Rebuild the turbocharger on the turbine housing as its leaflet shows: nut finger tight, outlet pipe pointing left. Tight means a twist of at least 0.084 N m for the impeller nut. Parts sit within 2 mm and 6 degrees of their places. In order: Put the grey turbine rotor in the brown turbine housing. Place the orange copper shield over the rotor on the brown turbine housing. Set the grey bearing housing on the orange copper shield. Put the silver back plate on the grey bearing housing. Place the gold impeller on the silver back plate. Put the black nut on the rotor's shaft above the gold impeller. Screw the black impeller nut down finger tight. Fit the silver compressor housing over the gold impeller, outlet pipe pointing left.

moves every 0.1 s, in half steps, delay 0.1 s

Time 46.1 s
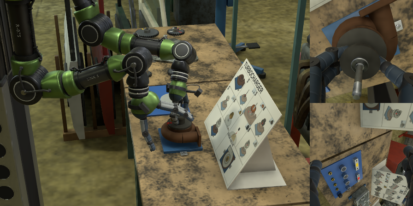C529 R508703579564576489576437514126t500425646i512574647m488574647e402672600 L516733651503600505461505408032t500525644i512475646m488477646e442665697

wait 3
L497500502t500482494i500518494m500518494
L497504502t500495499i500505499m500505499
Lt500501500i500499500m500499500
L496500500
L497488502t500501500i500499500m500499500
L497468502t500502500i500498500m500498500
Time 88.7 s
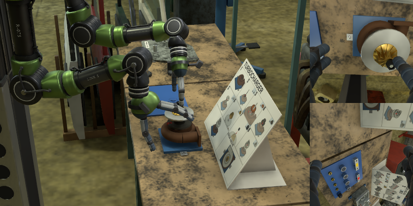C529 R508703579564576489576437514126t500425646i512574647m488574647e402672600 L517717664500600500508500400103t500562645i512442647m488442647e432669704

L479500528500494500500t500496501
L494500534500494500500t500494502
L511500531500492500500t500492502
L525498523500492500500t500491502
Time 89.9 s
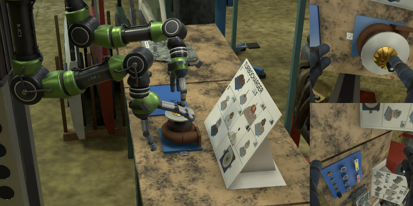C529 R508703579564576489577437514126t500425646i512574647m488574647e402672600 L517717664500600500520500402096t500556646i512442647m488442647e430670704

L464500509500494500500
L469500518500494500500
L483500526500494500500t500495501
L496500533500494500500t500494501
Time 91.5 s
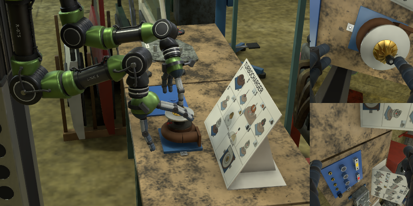C529 R508703578564576490576437514126t500425646i512574647m488574647e402672600 L512717663500600500536500407104t500563645i512442647m488442647e423671706

L482502529500494500500t500494501
L497502532500494500500t500493502
L513500530500492500500t500492502
L526500522500492500500
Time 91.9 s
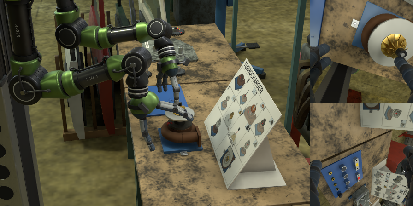C529 R507703578564576490576437514126t500425646i512574647m488574647e402672600 L508717665500600500539500408103t500562645i512442647m488442647e419671707

L534498506500490500500t500497500
L529500486500490500500t500501500
L513498471500490500500t500503500
L498498464500492500500t500505499
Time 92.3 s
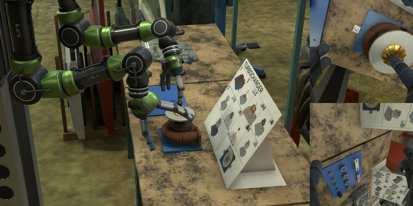C529 R508703579564576489576437514126t500425646i512574647m488574647e403672600 L513717667500600500543500410094t500554646i512442647m488442647e422671706

L482498469500492500500t500506499
L474498478500494500500t500505499
L474500487500496500500t500504499
hold
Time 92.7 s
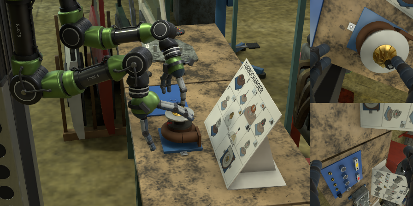C529 R508703579564576489576437514126t500425646i512574647m488574647e402672600 L513717663500600500548500412101t500561645i512442647m488442647e422671706

hold
Lt500497501
Lt500496501
Lt500495501
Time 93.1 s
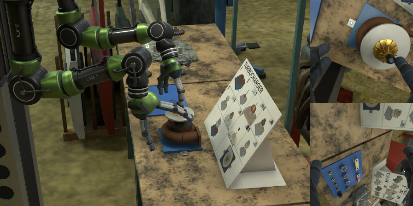C529 R508703578564576490576437514126t500425646i512574647m488574647e402672600 L511717662500600500549500413104t500564644i512442647m488442647e421671706

L493500504t500494501
L488500503500502500500t500493501
L482500506t500493501
L481500507
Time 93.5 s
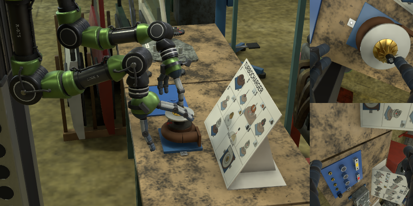C529 R508703579564576490576437514126t500425646i512574647m488574647e402672600 L511717662500600500548500413103t500563645i512442647m488442647e421671706

L481500511t500492502
L483500514
L487500517t500492502
L490498519t500493501
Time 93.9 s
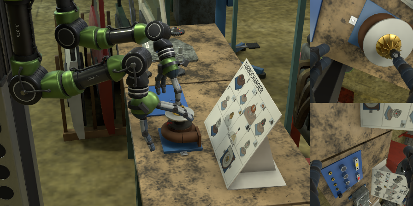C529 R508703578564576490576437514126t500425646i512574647m488574647e402672600 L508717662500600500548500412100t500560645i512442647m488442647e418672707

L497498518
L501498518t500498500
L503500517t500503500
L506500515t500504499
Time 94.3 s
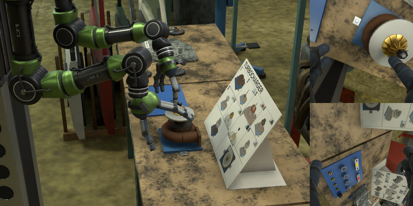C529 R508703579564576489576437514126t500425646i512574647m488574647e403672600 L507717665500600500547500412094t500554646i512442647m488442647e417672707

L508500514t500504499
L510498510t500504499
L512498509
L512498505t500504500
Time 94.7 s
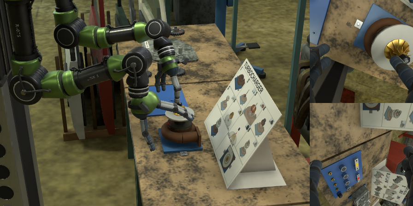C529 R508703579564576489576437514126t500425646i512574647m488574647e403672600 L508718667500600500548500412097t500556646i512442647m488442647e418672707

L513498502
L513498499t500504499
L511498496t500504499
L511498491t500505499
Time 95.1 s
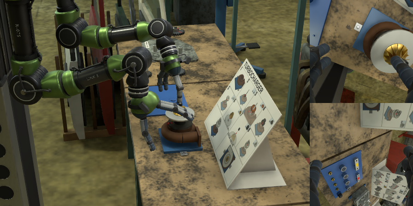C529 R508703579564576489576437514126t500425646i512574647m488574647e403672600 L511717668500600500548500412098t500557646i512442647m488442647e420671707

L512498489t500506499
L510498485
L504498484
L500498484
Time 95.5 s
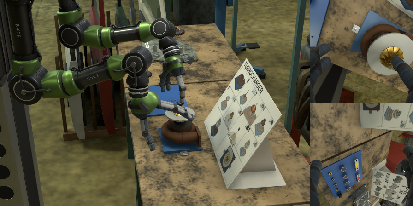C529 R508703579564576489576437514126t500425646i512574647m488574647e403672600 L513717667500600500548500412099t500558646i512442647m488442647e422671706

L496498481
L493500483t500502499
L489500488
L486500492t500499500
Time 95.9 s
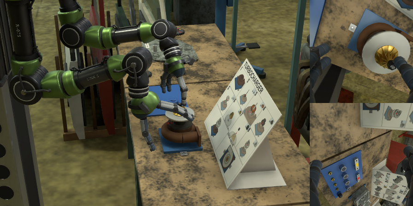C529 R508703579564576489576437514126t500425646i512574647m488574647e402672600 L513717664500600500548500412103t500563645i512442647m488442647e423671706

L485500495t500498500
Lt500496501
hold
Lt500495501
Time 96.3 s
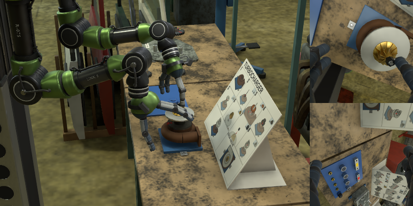C529 R508703579564576489576437514126t500425646i512574647m488574647e402672600 L512717663500600500548500412104t500564644i512442647m488442647e422671706

Lt500494501
Lt500494501
L498500501t500493502
L501500495
L505500485t500493502
L507500484
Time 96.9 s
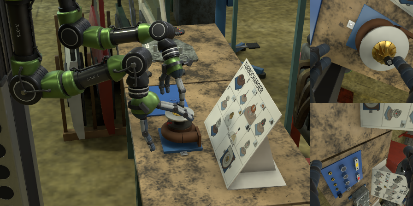C529 R508703579564576490576437514126t500425646i512574647m488574647e402672600 L512717662500600500548500412101t500560646i512442647m488442647e422671706

L507498484
L509494483t500499500
L510492481502500499500t500498499i500503500m500504500
L510494481t500491499i500511500m500511500
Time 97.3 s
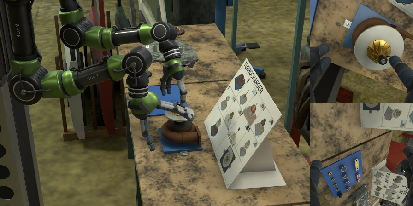C529 R508703579564576489576437514126t500425646i512574647m488574647e403672600 L513717659500600500548500412096t500555647i512442647m488442647e424671705

L510496481504498502500t500491499i500511500m500511500
L507498480504496502500t500489495i500511499m500511497
L509498479506494503500t500488489i500511493m500512492
L507500480506492503500t500487485i500512489m500513487
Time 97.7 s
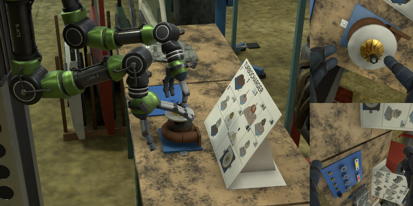C529 R508703579564576489576437514126t500425646i512574647m488574647e403672600 L515717656499600502549502413071t500544643i512455646m488456645e427670703

L507500480506492503500t500489489i500512486m500512487
L507500480506494503500t500489493i500511489m500510491
L508500482506494503500t500490497i500510494m500510496
L506500487t500494499i500509498m500506499
